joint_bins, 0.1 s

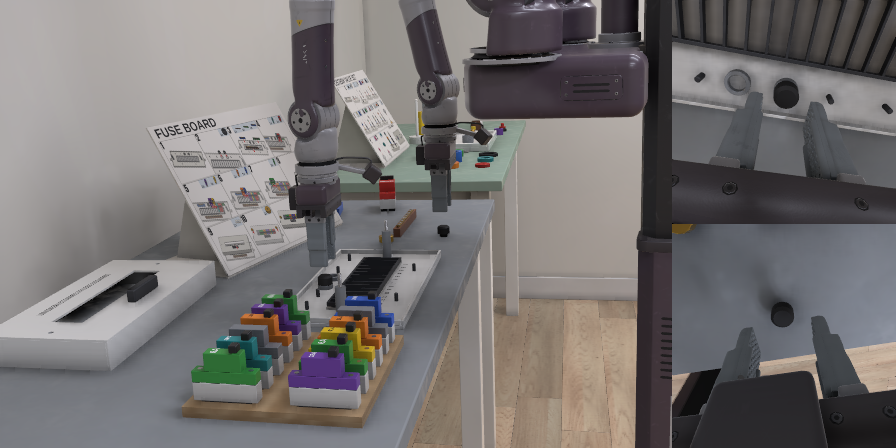R joints 18 47 37 110 0 -14 -25, 296 -263 68, 0 0 -100, 14 -99 0, 46. L joints -12 48 39 90 0 4 19, 386 120 61, 0 0 -100, -13 99 0, 37. Torso joints 849. Base. Camera -179 1367 427, 39 -89 -22, -92 -38 -6

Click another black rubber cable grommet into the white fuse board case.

128 129 128 128 128 127 128 126 132 116 128 138 128 129 119 99 128 128 128 128
